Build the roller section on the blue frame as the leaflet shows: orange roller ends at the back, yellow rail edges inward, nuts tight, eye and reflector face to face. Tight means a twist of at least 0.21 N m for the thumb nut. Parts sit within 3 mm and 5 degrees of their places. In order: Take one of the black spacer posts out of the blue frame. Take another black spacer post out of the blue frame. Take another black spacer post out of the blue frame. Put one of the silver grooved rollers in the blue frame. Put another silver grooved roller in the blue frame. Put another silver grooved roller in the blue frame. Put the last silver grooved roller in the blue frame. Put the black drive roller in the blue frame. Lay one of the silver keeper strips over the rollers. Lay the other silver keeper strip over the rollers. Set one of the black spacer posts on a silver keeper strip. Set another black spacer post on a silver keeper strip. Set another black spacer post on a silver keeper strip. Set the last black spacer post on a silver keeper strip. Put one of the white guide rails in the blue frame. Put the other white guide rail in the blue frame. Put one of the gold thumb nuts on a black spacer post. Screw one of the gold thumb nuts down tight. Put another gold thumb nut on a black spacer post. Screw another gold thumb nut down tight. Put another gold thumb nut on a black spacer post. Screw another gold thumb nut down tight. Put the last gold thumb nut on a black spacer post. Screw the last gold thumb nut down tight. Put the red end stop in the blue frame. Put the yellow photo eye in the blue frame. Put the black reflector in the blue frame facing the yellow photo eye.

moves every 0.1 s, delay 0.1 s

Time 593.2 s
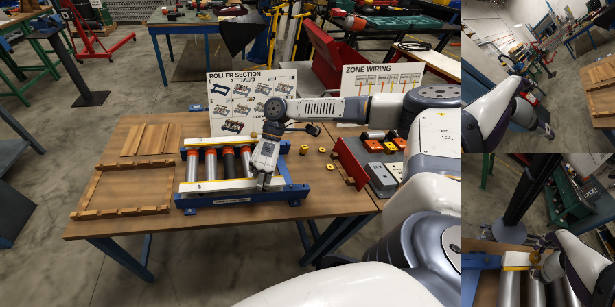C547 R528631347499600500469500405039t515520624i524574625m506574625r490540566l479539560e596556331 L367543273482591538541542419096t515512623i521394624m504394625r487393622l472396602e375553165

R501501500500486499500
hold
hold
hold
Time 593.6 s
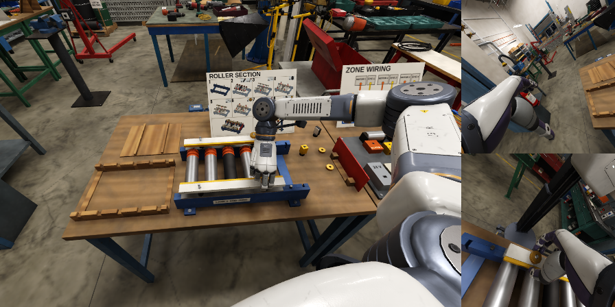C546 R528631347500600500492500400039t515520624i524574625m506574625r490540566l479539560e591557334 L367543273482591538541542419096t515512623i521394624m504394625r487393622l472396602e375553165

Rt500504500i500495500m500496500
hold
Ri500495500m500496500
Rt500503500m500496500
Rt500503500i499500500m500496500
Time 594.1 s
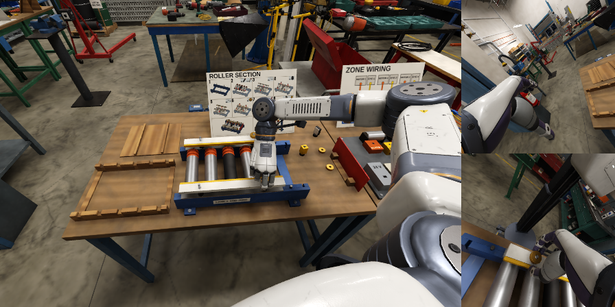C546 R528631347500600500491500400032t515523624i524570625m506570625r490540566l479539560e591557334 L367543273482591538541542419096t515512623i521394624m504394625r487393622l472396602e375553165

Rm500496500
Rt500503500m500501500
Rt500503501m500501500
hold
